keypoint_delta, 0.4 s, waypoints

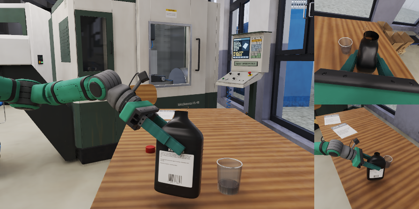R 63 216 612, 77 54 -35, -35 -12 -93, 57. Camera 373, 0 17 98, 100 0 0

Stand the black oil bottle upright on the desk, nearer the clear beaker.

R467522500502490497506506517
